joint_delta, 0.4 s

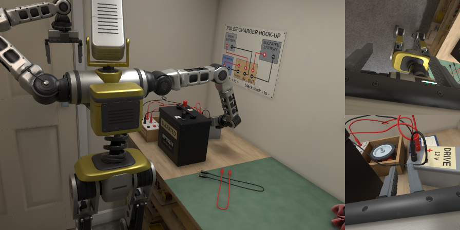R joints 0 100 -92 75 77 77 25, 237 -635 159, 94 10 -32, 11 -99 0, 20. L joints 141 41 -84 116 144 -105 85, 231 131 517, 0 0 -100, 0 -100 0, 110. Torso joints 476. Base. Camera -1015 283 754, 82 -45 -35, -45 -89 7

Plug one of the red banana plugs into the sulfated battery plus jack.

R499500498499502505499500 L503501502502503501503500 B484500500
